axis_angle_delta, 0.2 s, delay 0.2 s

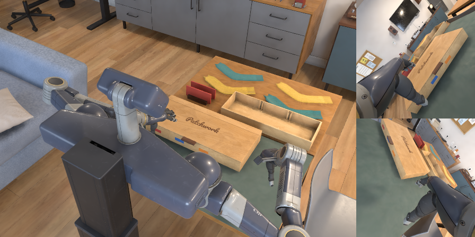R 419 -325 162, 0 0 -100, 77 64 0, 96, tips 15 -12 123, 24 106 124, 6 106 126, -10 40 66, -21 39 59. L 410 144 173, 42 0 -91, -82 43 -38, 96, tips 15 12 123, 21 -106 124, 4 -106 126, -13 -106 122, -28 -104 102. Base. Camera -506 -506 1207, 64 40 -66, 53 -85 0

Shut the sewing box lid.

done
